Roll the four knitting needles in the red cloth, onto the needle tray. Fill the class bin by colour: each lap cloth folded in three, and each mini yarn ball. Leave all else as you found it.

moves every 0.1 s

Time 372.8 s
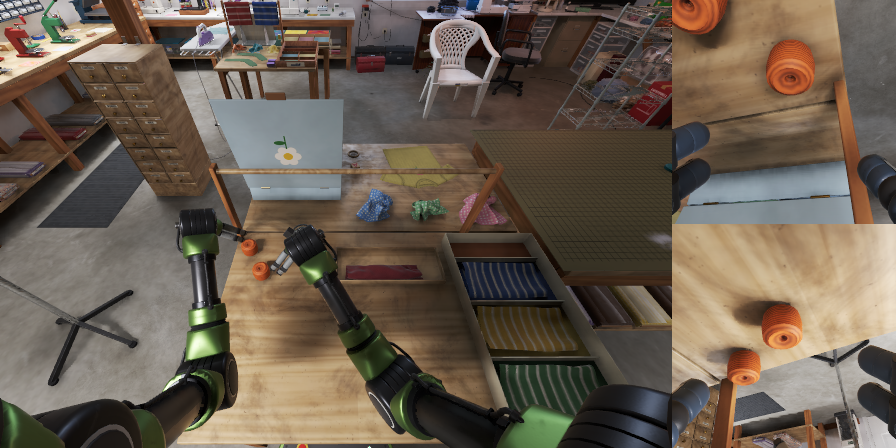C548 R460667366450585518466500406085t500448645i512550647m488550647e529652275 L411667390520584550407500537084t500551646i512450647m488450647e435653278 E500548

R501526499e500526501 L501525499e500526501
R501525499e500526501 L501525499e500526501
R501526499e500526501 L501525499e500526501
R501524499e499526501 L501523499e500526502
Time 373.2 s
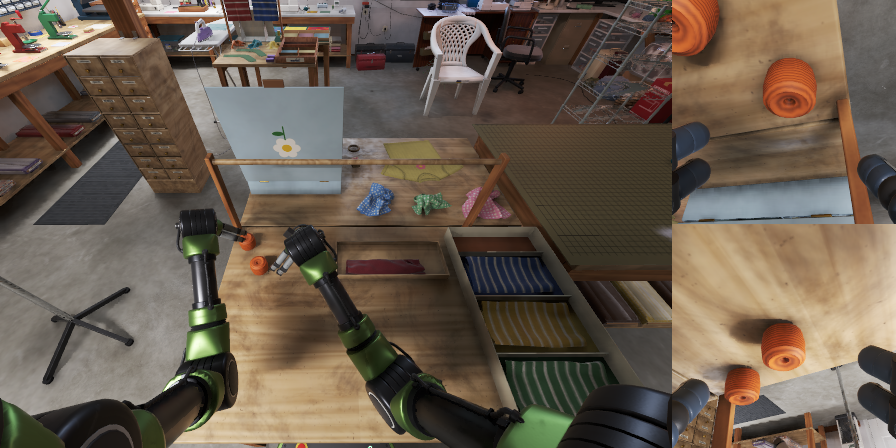C548 R460667366450585518466500406085t500448645i512550647m488550647e529652275 L411667390520584550407500537084t500551646i512450647m488450647e435654278 E500548

R501518499e498524503 L501517499e499524504
hold
hold
hold
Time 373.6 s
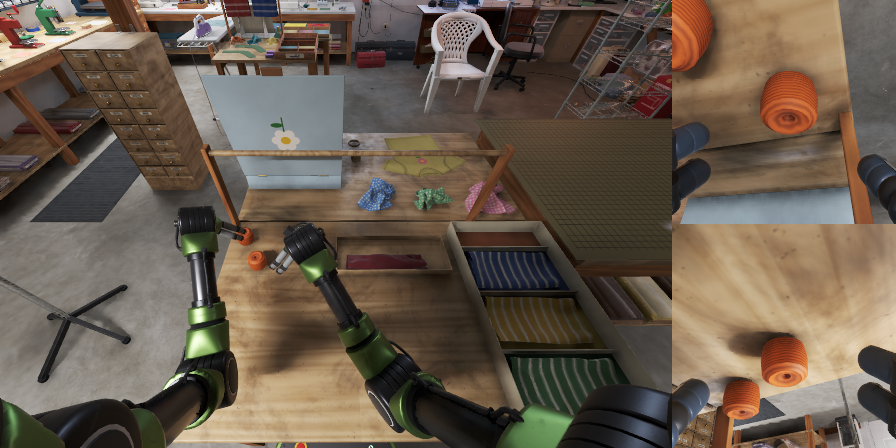C548 R460665366450585518466500406085t500448645i512550647m488550647e529652275 L411665390520584550407500537084t500551646i512450647m488450647e435653279 E500548

hold
hold
hold
R494504502
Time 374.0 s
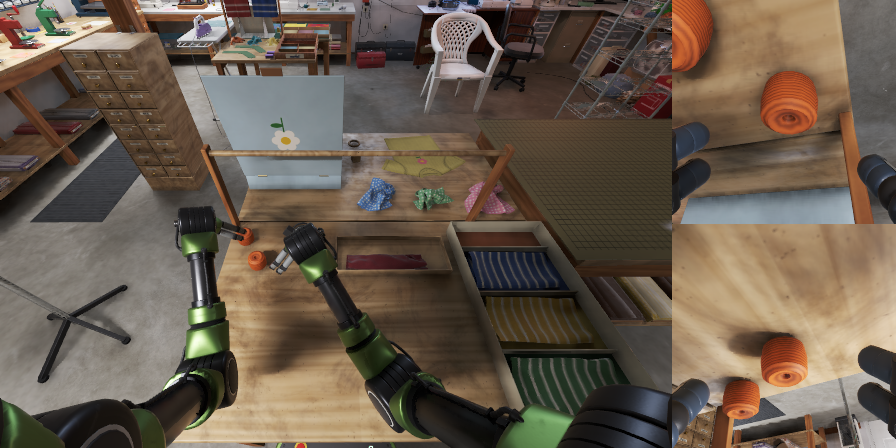C548 R460665366450585518466500406085t500448645i512550647m488550647e529652275 L411665390520584550407500537084t500551646i512450647m488450647e435653279 E500548

R487508504
R476514508
R468518512
R463522514
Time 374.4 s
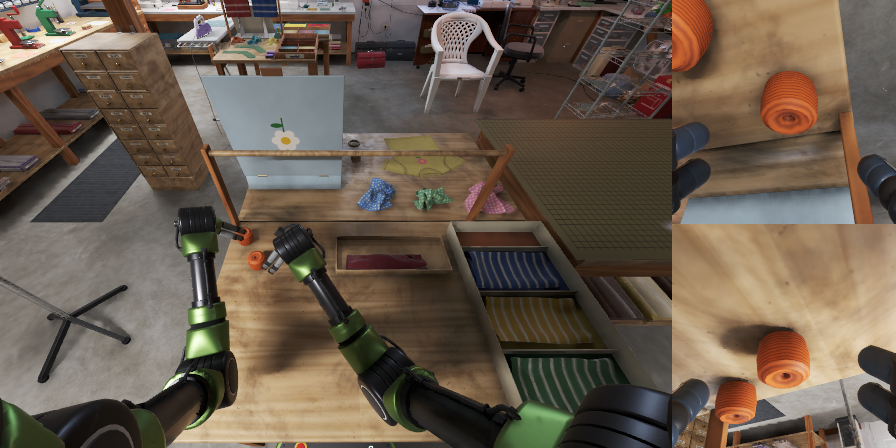C548 R451670370450585518466500406085t500448645i512550647m488550647e525650278 L411665390520584550407500537084t500551646i512450647m488450647e435653279 E500548

R463523514
R467523512
R472523509
R479523507
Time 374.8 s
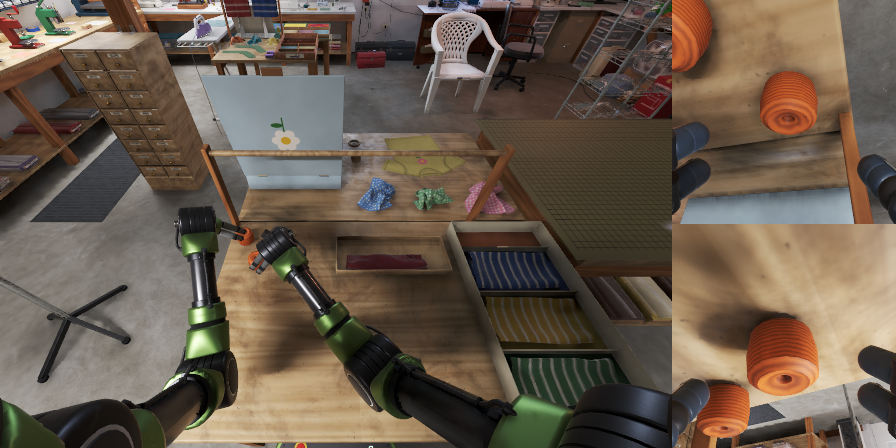C548 R440678374450585518466499406085t500448645i512550647m488550647e519645282 L411665390520584550407500537084t500551646i512450647m488450647e435653279 E500548

R483522506
R485522505
R487522504
R489519503
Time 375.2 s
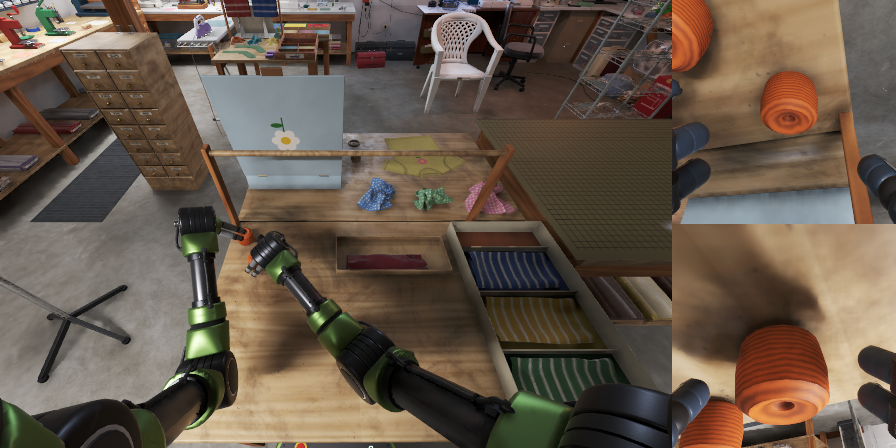C548 R435686376450585518466500406085t500448645i512550647m488550647e515641285 L411665390520584550407500537084t500551646i512450647m488450647e435653279 E500548

R492514502
R496508501
L501499499
hold
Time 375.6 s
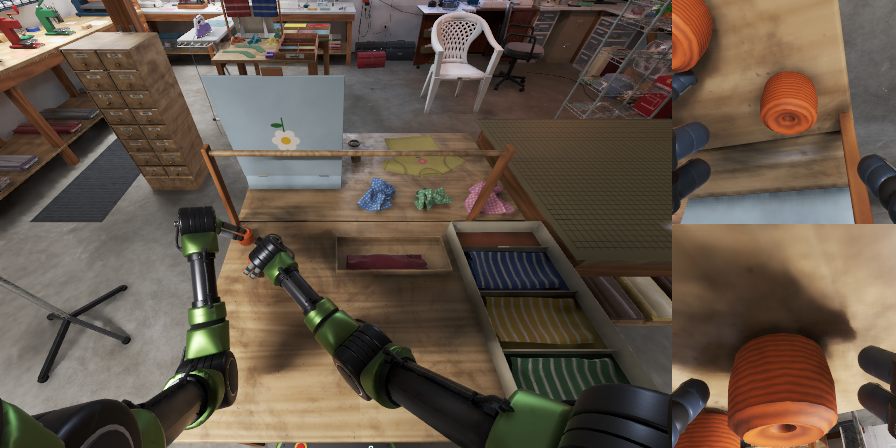C548 R433689377450585518466500406085t500448645i512550647m488550647e514640286 L411665390520584550407500537084t500551646i512450647m488450647e435653279 E500548

hold
Rt500504500i500497500m500497500
Rt500505500i500496500m500496500
Rt500505500i500496500m500496500
Rt500505500i500496500m500496500
Rt500505500i500495500m500495500
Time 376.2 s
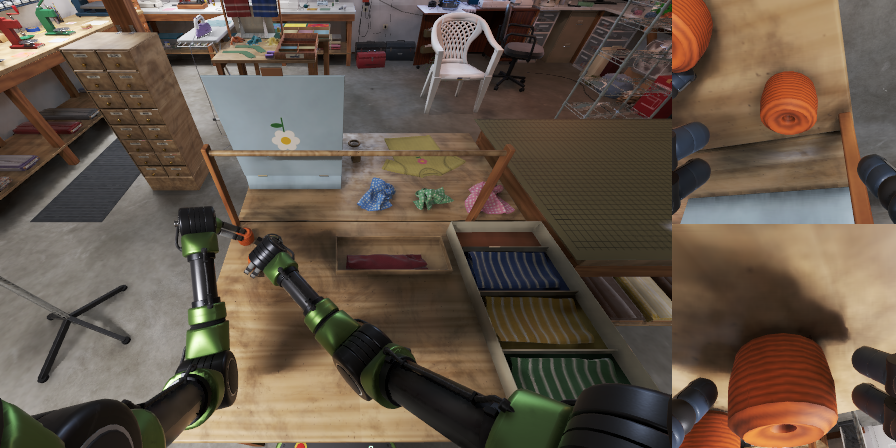C548 R433689377450585518466500406076t500453645i512546647m488546647e514640286 L411665390520584550407500537084t500551646i512450647m488450647e435653279 E500548

Rt500505500
Rt500505500i500495500m500495500
Rt500505500i500495500m500495500
Rt500505500i500495500m500495500
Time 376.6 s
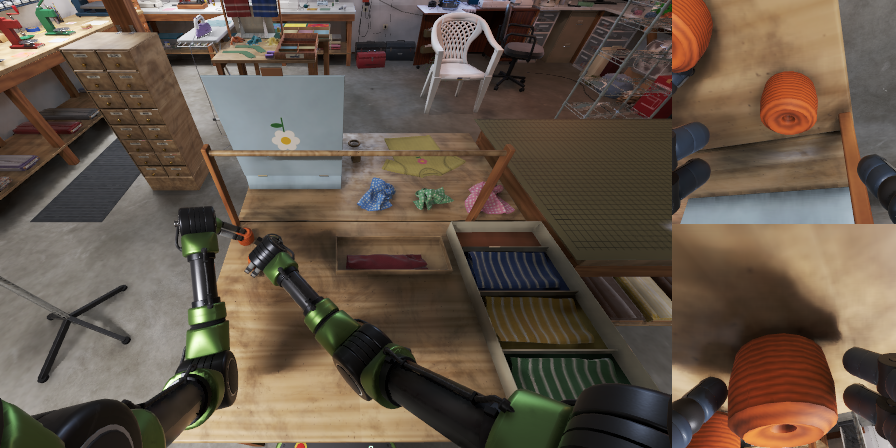C548 R433689376450585518466500406064t500459645i512541647m488541647e514640286 L411665390520584550407500537084t500551646i512450647m488450647e435653279 E500548

Rt500505500i500495500m500495500
Rt500505500i500495500m500495500
Rt500505500i500495500m500495500
Rt500505500i500495500m500495500
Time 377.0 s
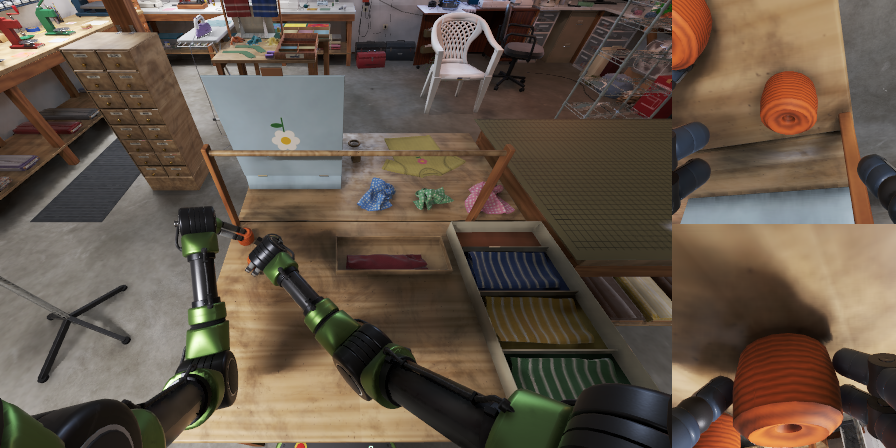C548 R433689376450585518466500406054t500465646i512535647m488536647e514640286 L411665390520584550407500537084t500551646i512450647m488450647e435653279 E500548

Rt500499500i500495500m500500499
Rt500503499i500498499m500498499
Rt500507499i500496499m500495499
Rt500512498i500494499m500492499
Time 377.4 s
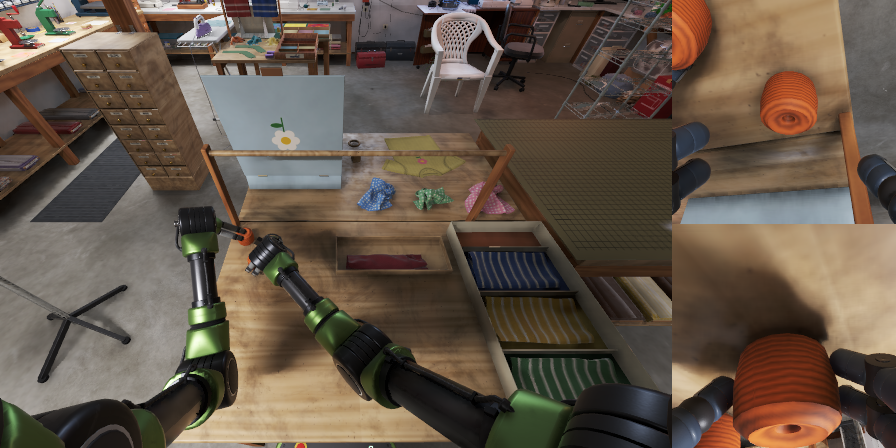C548 R433689376450585518466500406051t500466645i512534647m488535646e514640286 L411665390520584550407500537084t500551646i512450647m488450647e435653279 E500548

Ri500493499
Ri500492499m500491499
Ri500491499
Rm500491499
Rt500509498i500493499
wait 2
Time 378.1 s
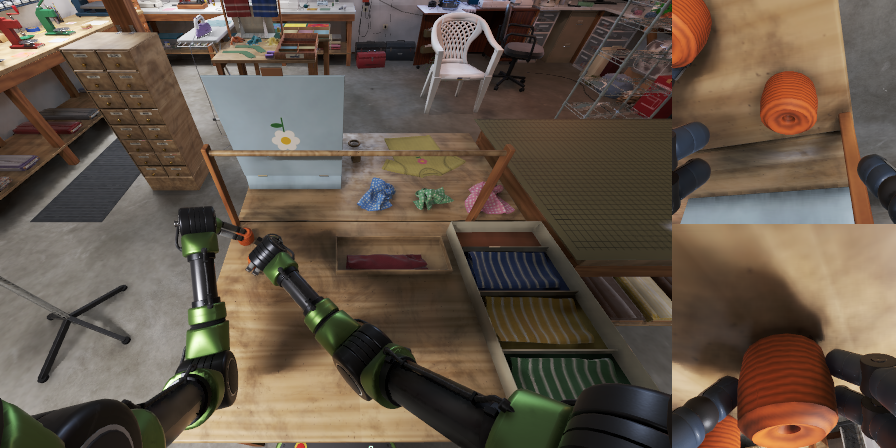C548 R433689376450585518466500406046t500468645i512531647m488532646e514640286 L411665390520584550407500537084t500551646i512450647m488450647e435653279 E500548

R504494498t500510499i500492499m500492499 L501500499
R507488498 L501501500
R511479497 L501502500
R516473497500501500500 L502503501
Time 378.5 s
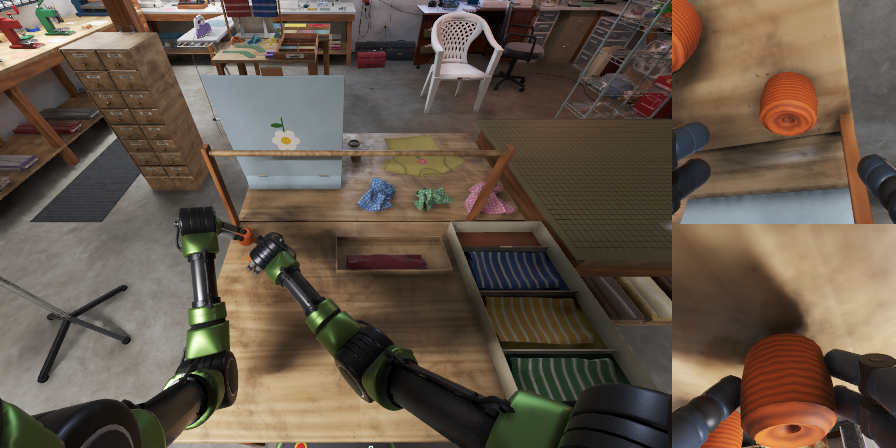C548 R434686376450585518466500406044t500470645i512530647m488531646e515641285 L411666390520584550407500537084t500551646i512450647m488450647e435653279 E500548

R523471497500502500500 L502505502
R531471499500505500500 L503507503
R542475502500509500500 L502507503
R553480505500514500500 L502507503
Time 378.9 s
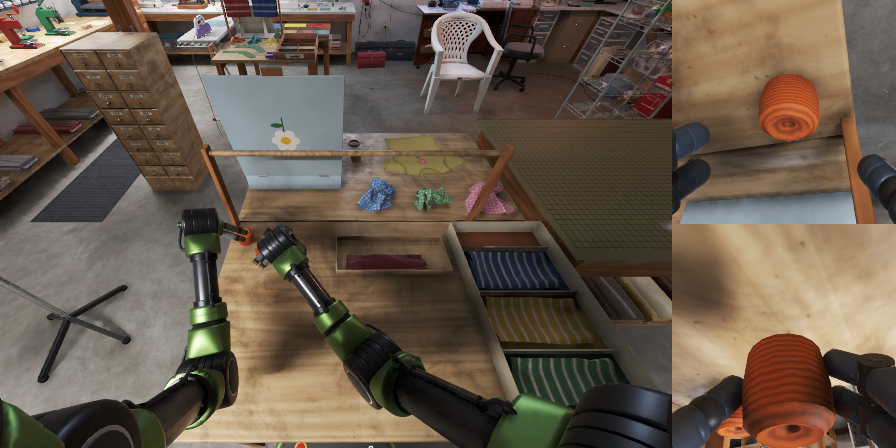C548 R444677376451585521461500408042t500471645i512530647m488531646e519645283 L411668392520584550407500537084t500551646i512450647m488450647e435653279 E500548

R561484507500517500500t500509498i500491498m500491498 L502507503
R563486508500518500500 L502506503
R564487509500519499500 L502506503
R564487509500519499500 L501507503
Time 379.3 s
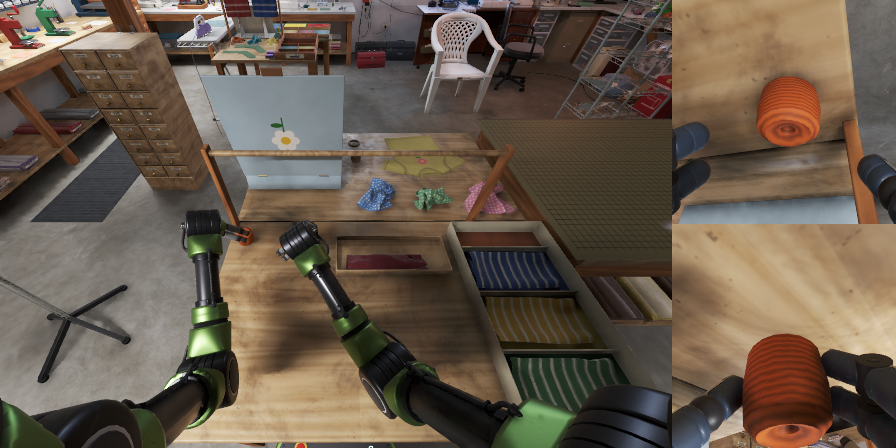C548 R464672379456585530443500418041t500471645i512529646m488529646e527649280 L412671393520584550407500537084t500551646i512450647m488450647e435653279 E500548

R564487509500518500500 L501508503
R564488508500518500500 L502508503
R564488508500518500500 L502509503
R565488508499519499500 L503509504
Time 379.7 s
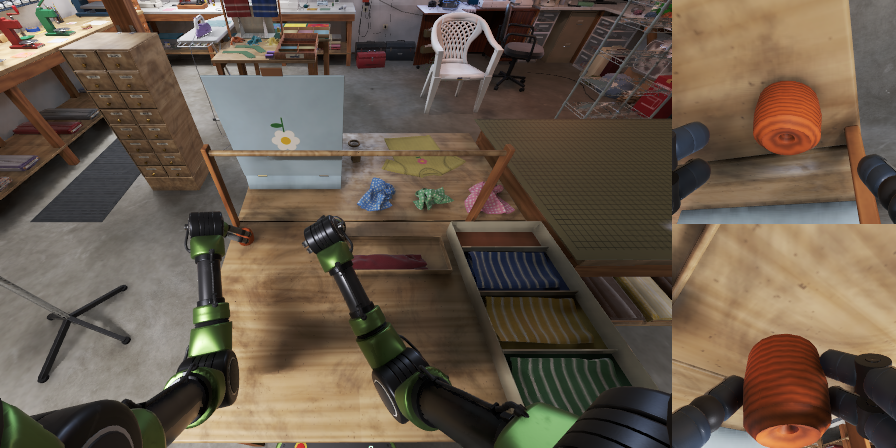C548 R486668383463585539427500431040t500471645i512528646m488529646e533652278 L412674394520584550407500537084t500551646i512450647m488450647e435653279 E500548

R565488508499519499500 L502508504
R565488509500519500500 L502508504
R563491508500518500500 L502509504
R562493508500518500500 L503509505500500500500
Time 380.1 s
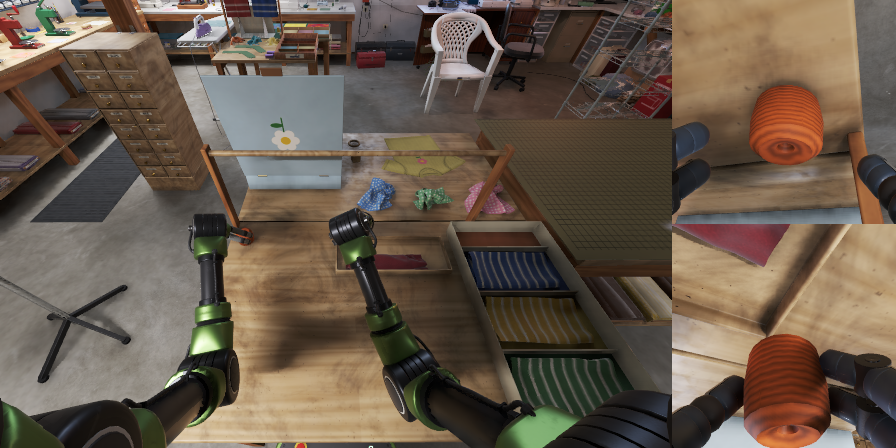C548 R508664386472585545414499449039t500472645i512528646m488529646e538652279 L412677396520584550407500537084t500551646i512450647m488450647e435653280 E500548

R560496508500517499500 L504511505
R558498508500517499500 L504511506
R557499508500517499500 L504512506
R557500507500517500500 L504512507
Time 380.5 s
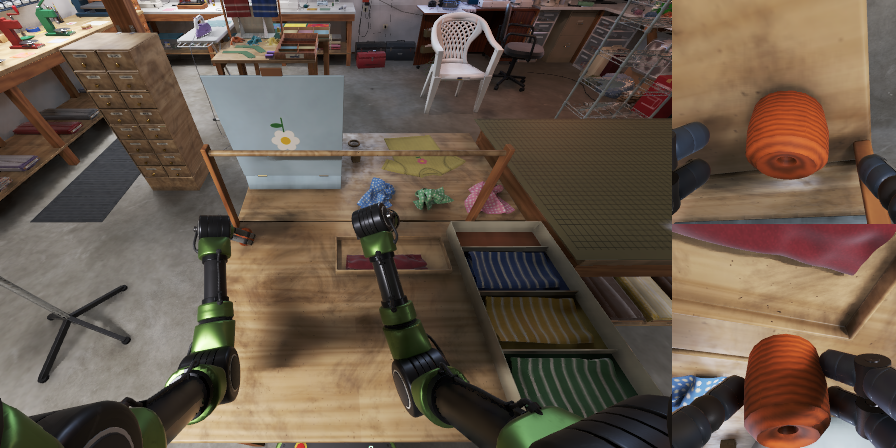C548 R527664389482585550406500467039t500472645i512528646m488528646e543653280 L413681398520585550407500537084t500551646i512450647m488450647e435652281 E500548

R557501507500517500500 L503513507
R558501507500517500500 L503513506
R558501508500517499500 L503513506
R556500508500516499500 L504512506
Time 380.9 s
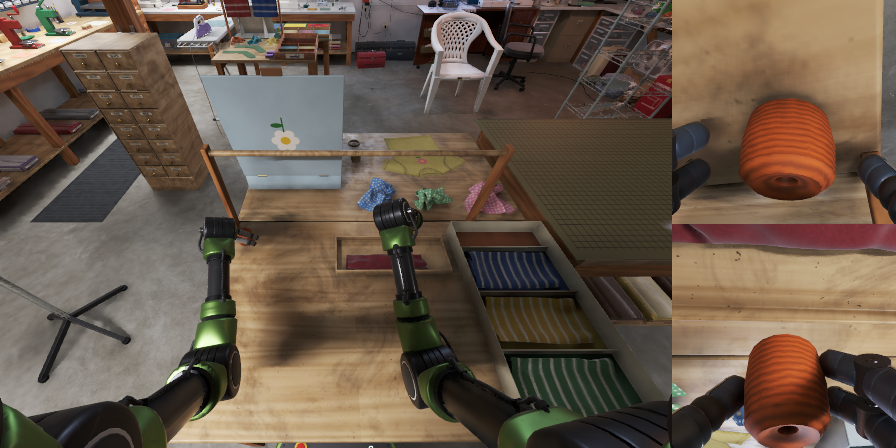C548 R547664392492585552401499486039t500472645i512528646m488528646e547652283 L414686401520585549407500537084t500551646i512450647m488450647e436652282 E500548

R548500506500514499500 L503510506
R537499504500511500500 L502508504
R522499502 L501504502
R511499500
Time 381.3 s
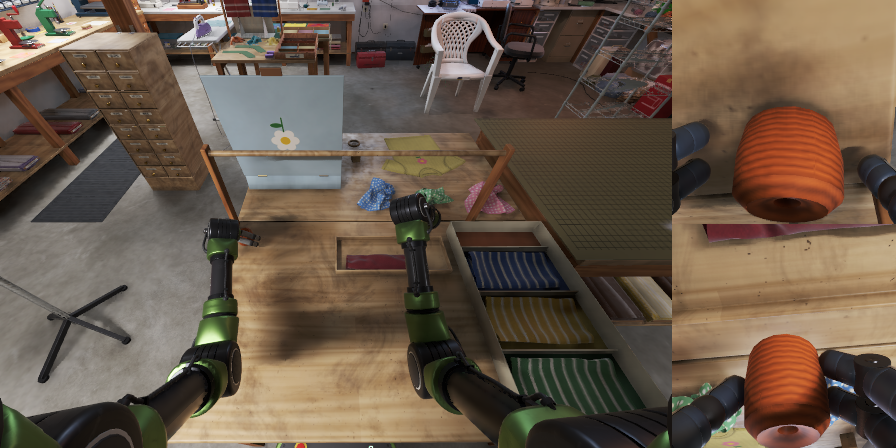C548 R561664394499585552400499500039t500472645i512528646m488528646e550651285 L415689402520585549407500537084t500551646i512450647m488450647e436651283 E500548

hold
hold
hold
Lt500496500i500504500m500503500
Lt500489500i500511500m500511500
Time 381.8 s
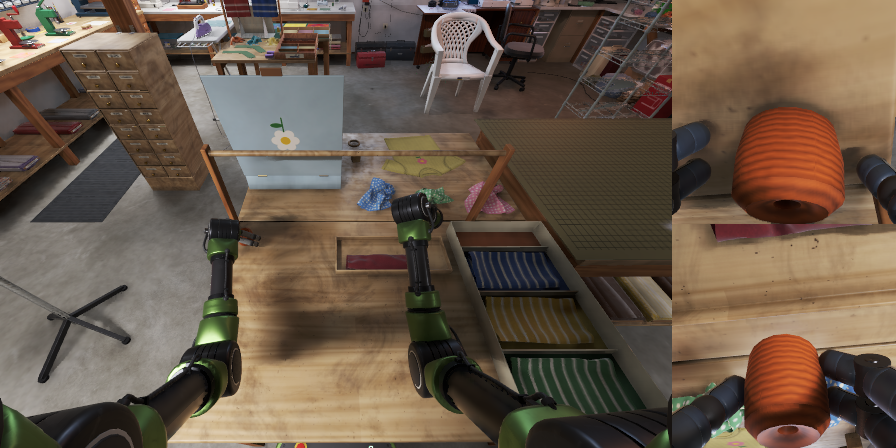C548 R562664394500585552400500500039t500472645i512528646m488528646e550651285 L415690403520585550407500537081t500550646i512452647m488451647e436651283 E500548

Lt500489500i500511500m500511500
Lt500489500i500512500m500511500
Lt500493500i500507500
Lt500496499i500503499m500503499
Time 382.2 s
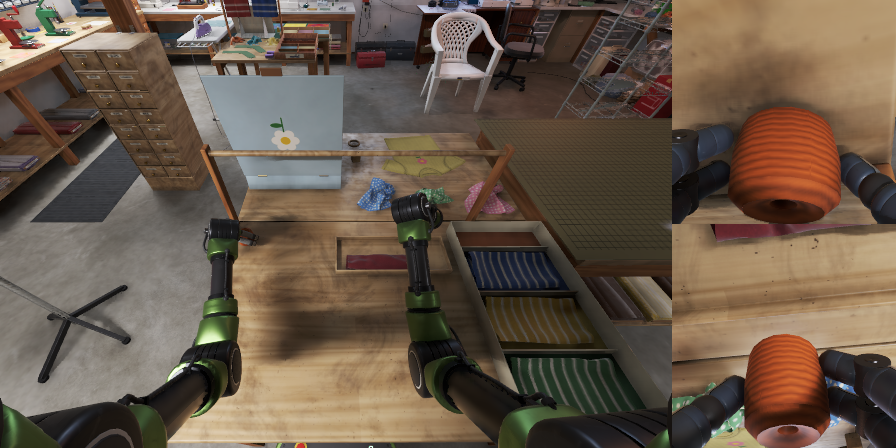C548 R562664394500585552400500500039t500472645i512528646m488528646e550651285 L415690403520585550407500537057t500538646i512464647m488463647e436651283 E500548

Lt500497500i500503500m500503500
Lt500495500i500505500m500505500
Lt500500501
Lt500498500i500501500m500501500
Lt500494498i500503499m500503499
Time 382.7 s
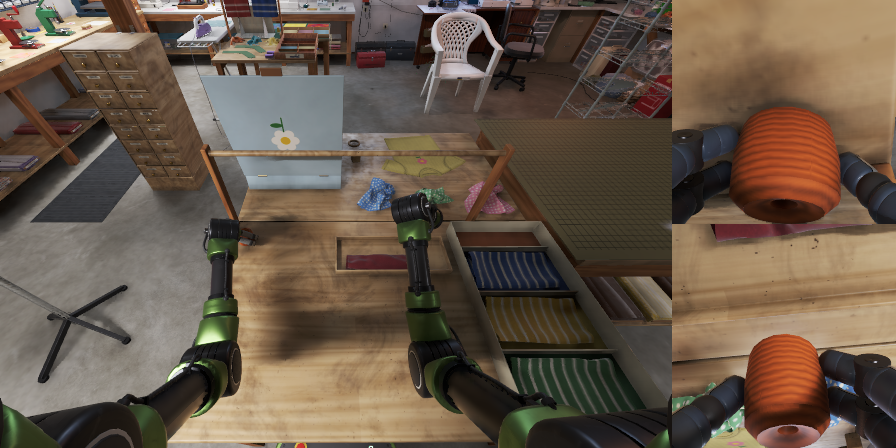C548 R562664394500585552400500500039t500472645i512528646m488528646e550651286 L415690403520585550407500537054t500537646i512466647m488466647e436651283 E500548

Lt500489498i500505499m500505499
Li500507499m500507499
Lt500490499i500509499m500508499
Lt500491498m500509498
Lt500491498i500509498
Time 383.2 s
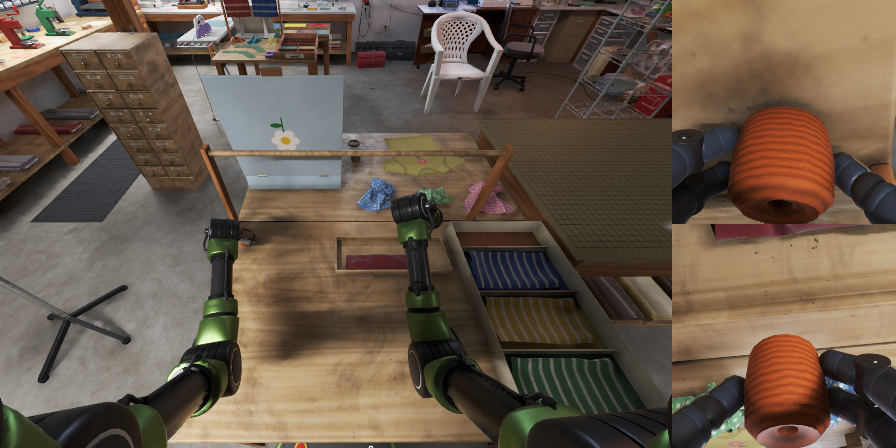C548 R562664394500585552400500500039t500472645i512528646m488528646e550651285 L415690403520585550407500537049t500533645i512467647m488467646e436651283 E500548

Lt500491498
hold
hold
L501493499
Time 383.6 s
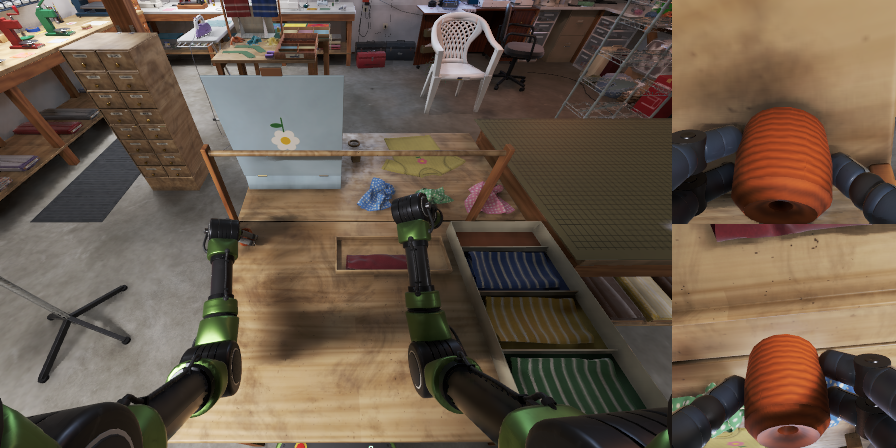C548 R562664394500585552400500500039t500472645i512528646m488528646e550651285 L415690403520585550407500537046t500531645i512469646m488469646e436651283 E500548

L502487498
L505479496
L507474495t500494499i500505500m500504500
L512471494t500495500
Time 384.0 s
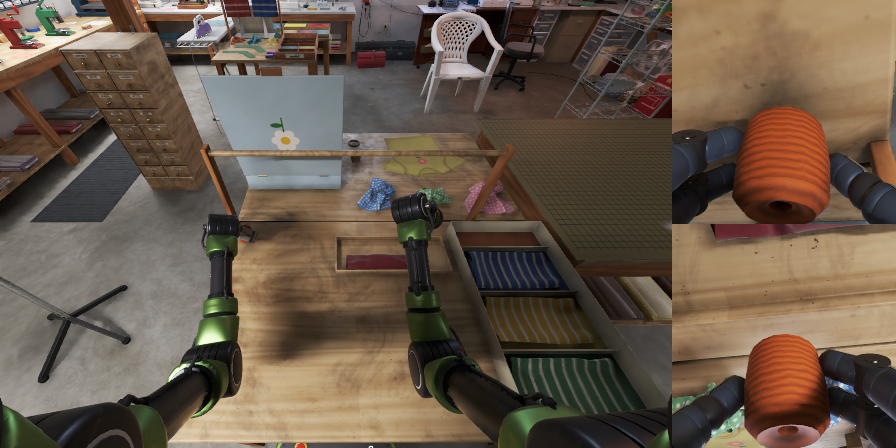C548 R562664394500585552400500500039t500472645i512528646m488528646e550651285 L417683402520584550407500537045t500531645i512469646m488469646e436651283 E500548

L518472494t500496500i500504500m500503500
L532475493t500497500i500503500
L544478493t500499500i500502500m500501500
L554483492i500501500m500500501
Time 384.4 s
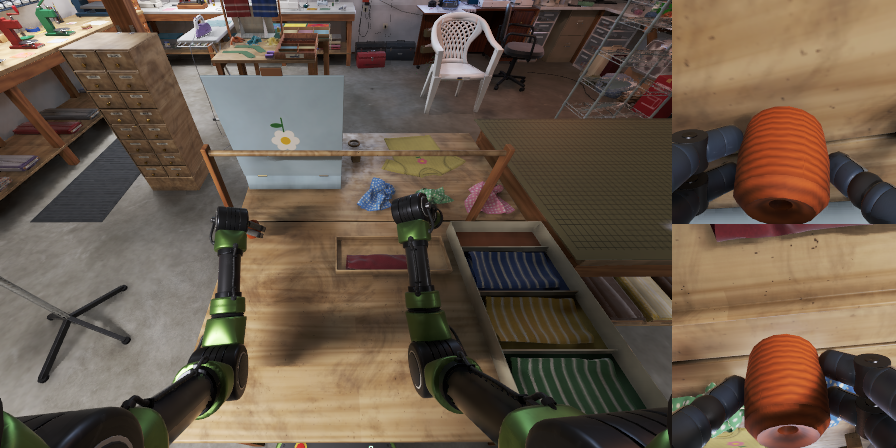C548 R562664394500585552400500500039t500472645i512528646m488528646e550651285 L428675400520584550407500537045t500531645i512469647m488469646e439652283 E500548

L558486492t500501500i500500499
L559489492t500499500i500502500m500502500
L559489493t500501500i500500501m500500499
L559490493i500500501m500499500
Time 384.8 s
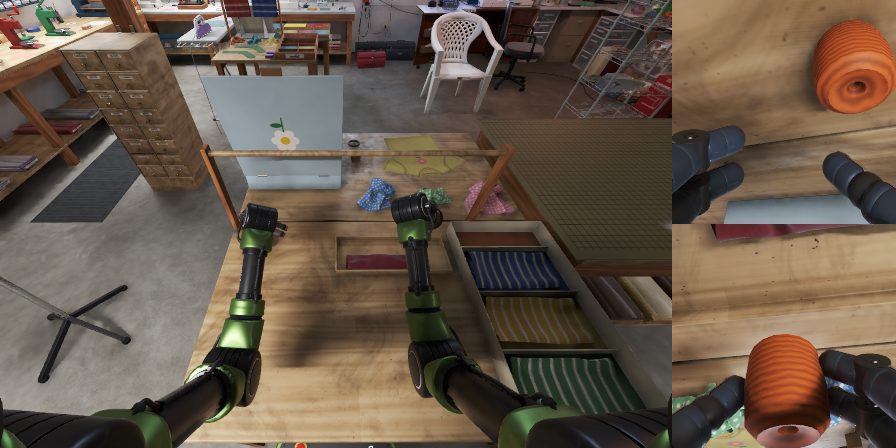C548 R562664394500585552400500500039t500472645i512528646m488528646e550651286 L447671398519585550407499537045t500531645i512469647m488470646e446652282 E500548

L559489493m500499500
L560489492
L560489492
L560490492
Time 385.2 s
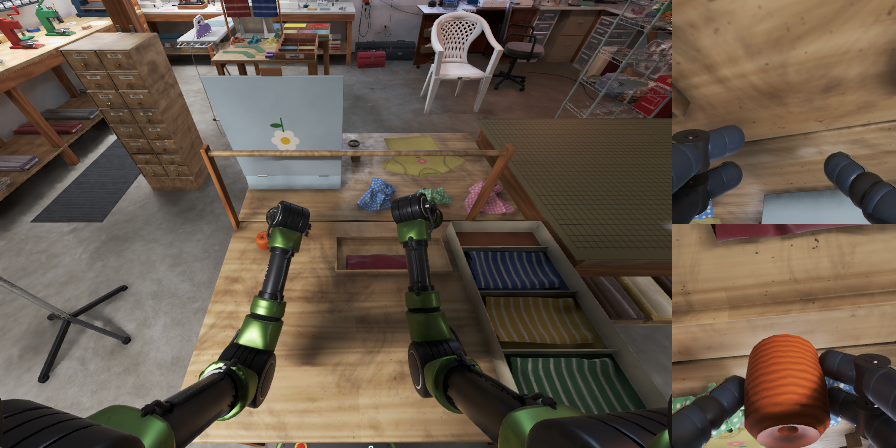C548 R562664394500585552400500500039t500472645i512528646m488528646e550651286 L467668395519585550407499537046t500532645i512469647m488469646e452651282 E500548

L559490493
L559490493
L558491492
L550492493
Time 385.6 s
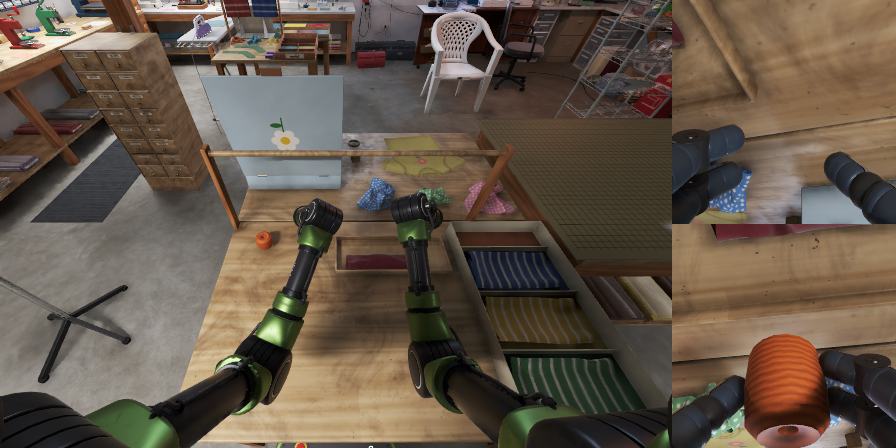C548 R561664394500585552400500500039t500472645i512528646m488528646e550651285 L487665393519585550407499537046t500532645i512469647m488469646e460649284 E500548

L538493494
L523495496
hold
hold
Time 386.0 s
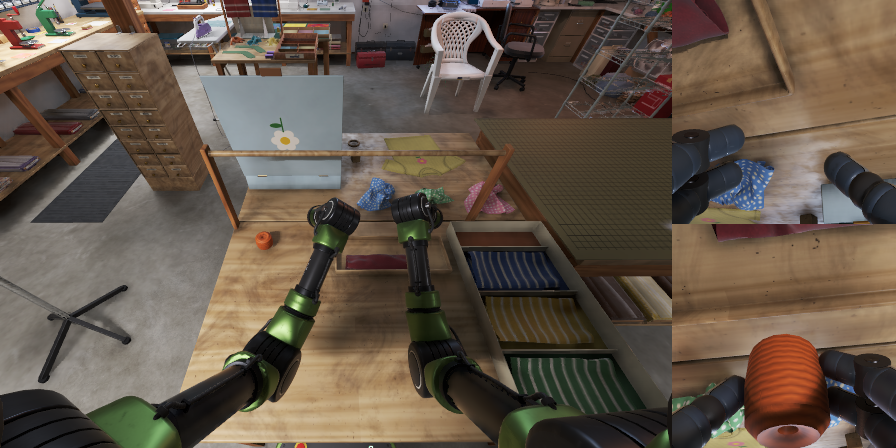C548 R561664394500585552400500500039t500472645i512528646m488528646e550651286 L495663392519585550407499537046t500532645i512469647m488469646e465647286 E500548

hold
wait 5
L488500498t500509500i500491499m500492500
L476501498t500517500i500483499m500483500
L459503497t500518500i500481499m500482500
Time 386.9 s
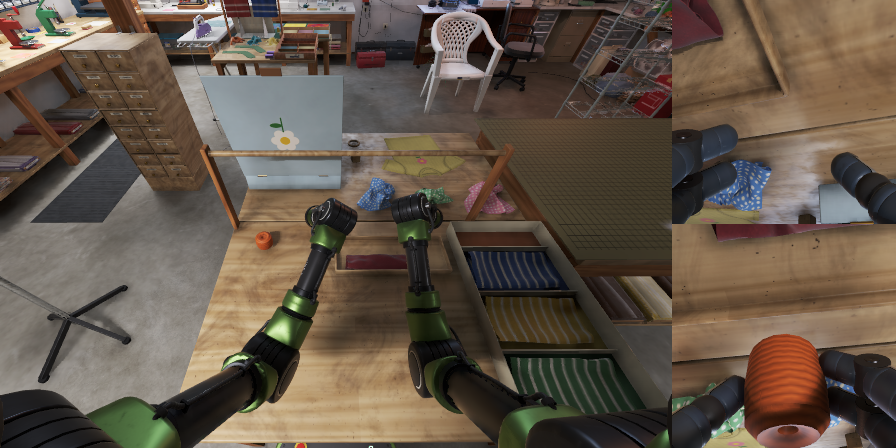C548 R561664394500585552400500500039t500472645i512528646m488528646e550651285 L492664392520585550407500537060t500539645i512463647m488463647e463648285 E500548

R499499499 L447505497i500487500m500487500
L439505497t500506500
L436506496
L436506496
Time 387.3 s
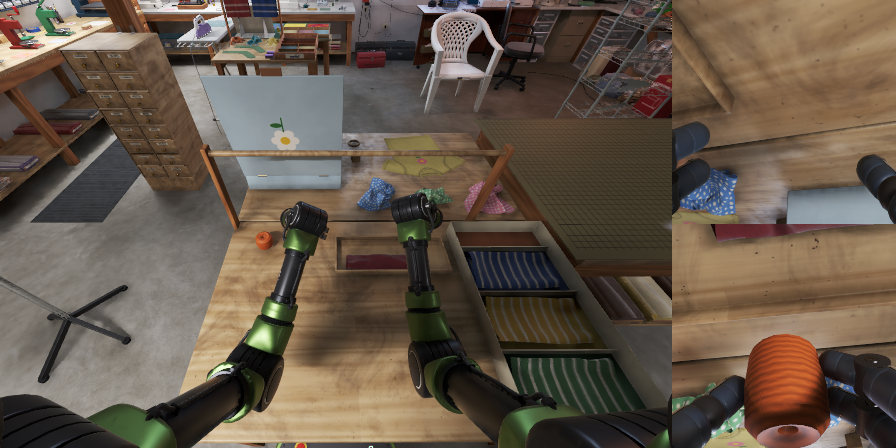C548 R561664394500585552400500500039t500472645i512528646m488528646e550651286 L473666392520585550407500537084t500551645i512450647m488450647e455652281 E500548

L436506495
L436506495
L436506495
L437506495
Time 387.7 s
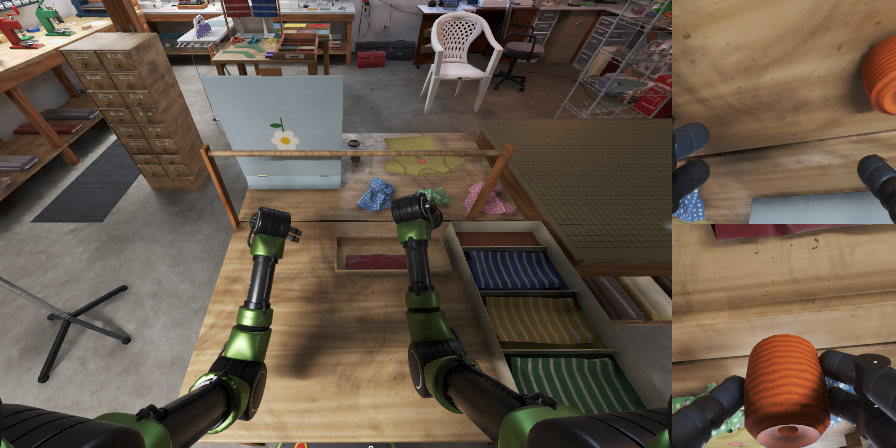C548 R561664394500585552400500500039t500472645i512528646m488528646e550651286 L452668390520585549407500538084t500551645i512450647m488450647e448654277 E500548

L438507496
L447512500
L458518504
L475522507
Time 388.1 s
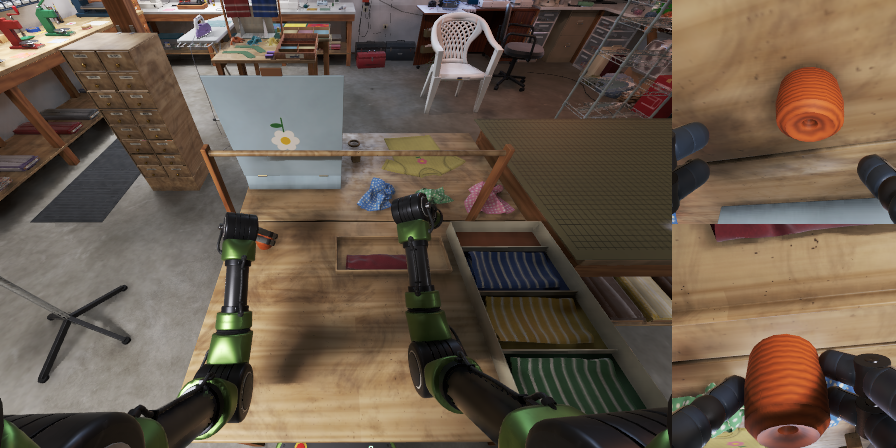C548 R562664394500585552400500500039t500472645i512528646m488528646e550651286 L433672390520585549407500538084t500551645i512450647m488450647e442655275 E500548

L488524509
L498524510
L503524510
L505524510
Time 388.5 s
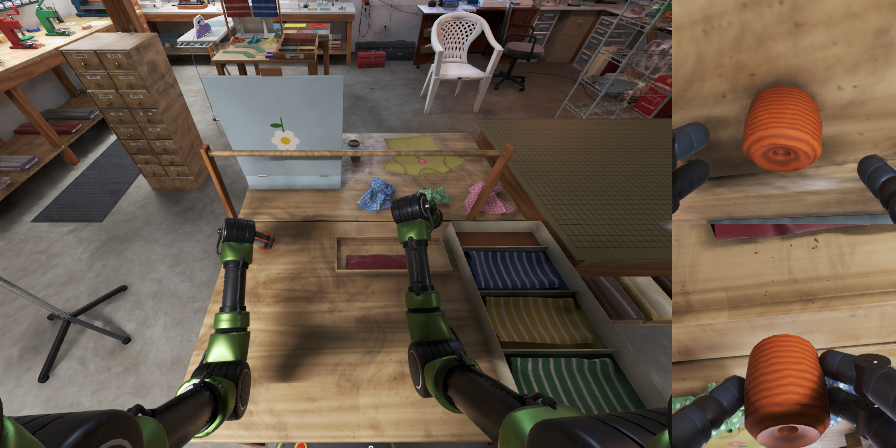C548 R562664394500585552400500500039t500472645i512528646m488528646e550651286 L431680394520585549407500537084t500551645i512450647m488450647e441655276 E500548

L505524510
L504521509
L504516507
L503509504
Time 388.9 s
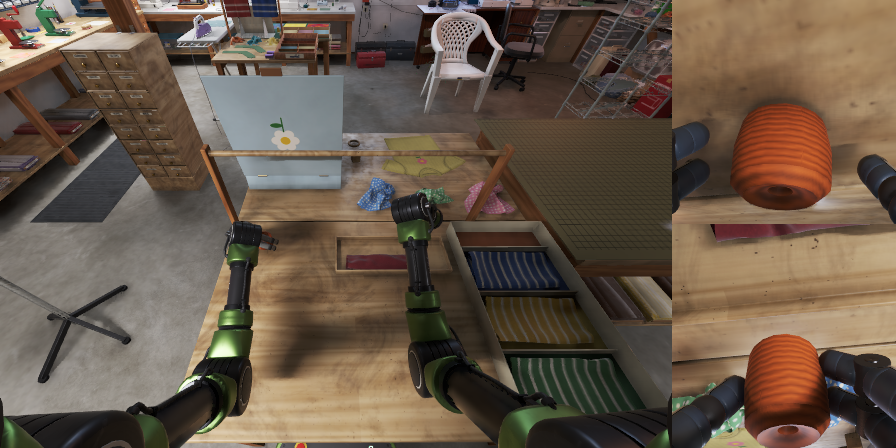C548 R562664394500585552400500500039t500472645i512528646m488528646e550651285 L432688397520585550407500537084t500551645i512450647m488450647e442654277 E500548

hold
L500500499
hold
hold
Lt500495500i500505500m500505500
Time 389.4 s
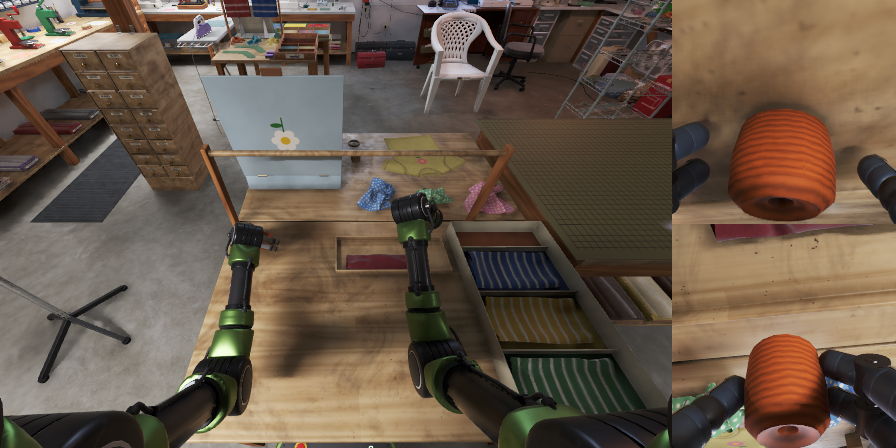C548 R562664394500585552400500500039t500472645i512528646m488528646e550651286 L432689398520585550407500537084t500551645i512450647m488450647e442654278 E500548

hold
Rt500509498i500494499 Lt500495500i500505500m500505500
Lt500495500i500505500m500505500
Lt500495500i500505500m500505500
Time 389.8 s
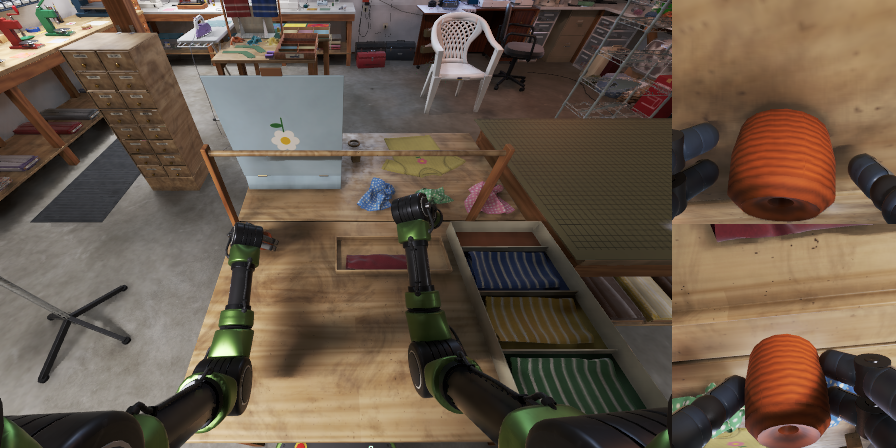C548 R562664394500585552400500500039t500472645i512528646m488528646e550651286 L432689398520585550407500537072t500545645i512456647m488456647e442654278 E500548

Lt500495500i500505500m500505500
Lt500495500i500505500m500505500
Lt500495500i500505500m500505500
Lt500495500i500505500m500505500
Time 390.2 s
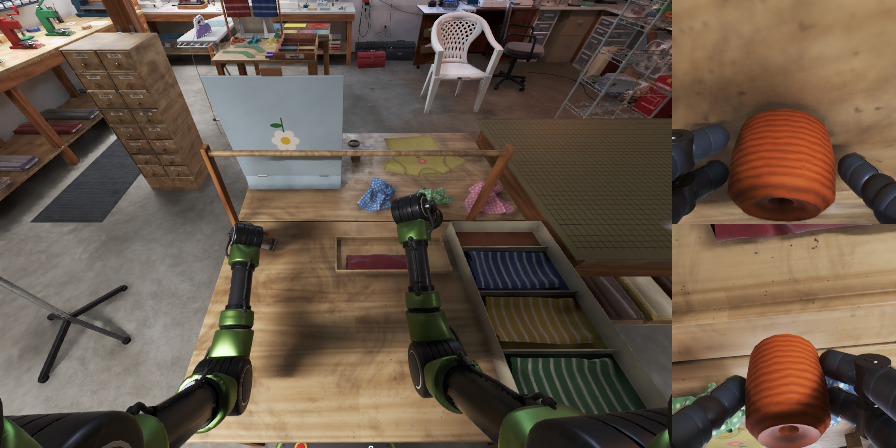C548 R562664394500585552400500500038t500473645i512528646m488528646e550651286 L432689398520585550407500537060t500539645i512462647m488462647e442654278 E500548

Lt500495500i500505500m500505500
Lt500495500i500505500m500505500
Lt500495500i500505500m500505500
Lt500501500i500505500m500500499
Lt500498500i500501500m500502500
Lt500494499i500503499m500504499
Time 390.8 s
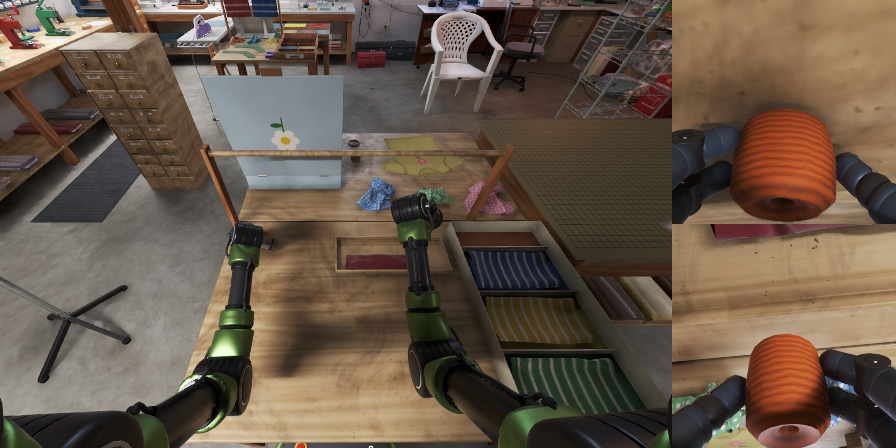C548 R562664394500585552400500500038t500473645i512528646m488528646e550651286 L432689398520585550407500537054t500536646i512467647m488465647e442654278 E500548

Lt500489498i500505499m500507499
Lt500489498i500507499m500508499
Lt500490498i500508499m500509499
Li500509499m500510499
hold
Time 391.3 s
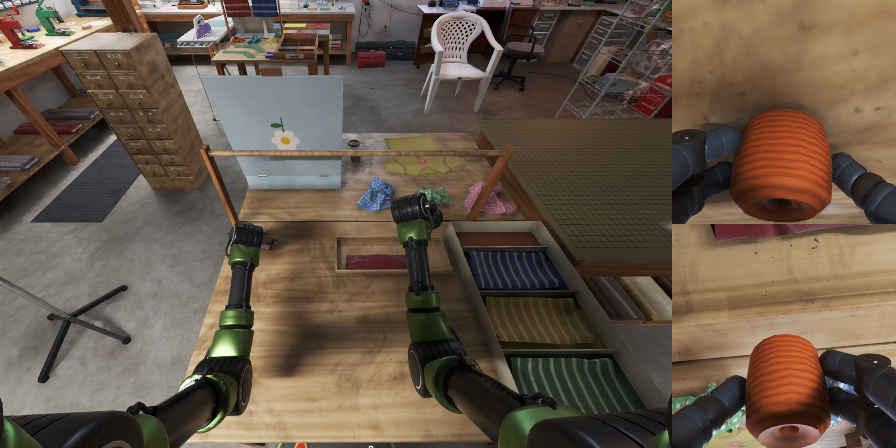C548 R562664394500585552400500500038t500473645i512528646m488528646e550651286 L432689398520585550407500537048t500533645i512469647m488467647e442654278 E500548

Li500507499
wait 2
L501495499t500490498i500507498m500508498
L502490499
L504483498
